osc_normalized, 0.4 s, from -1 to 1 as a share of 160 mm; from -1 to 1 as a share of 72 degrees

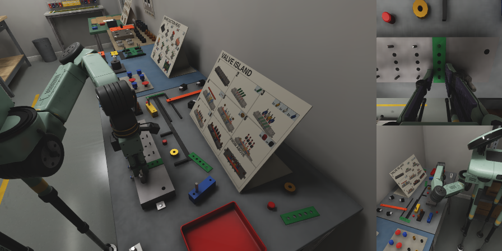R 466 -45 51, 0 0 -100, -1 -100 0, 25. Base. Camera 481 -460 517, 27 72 -64, 91 -40 -6

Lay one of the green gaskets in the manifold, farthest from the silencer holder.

[0.000, -0.002, -0.008, 0.004, 0.002, 0.000, 0.33, 0.000, 0.000, 0.000]
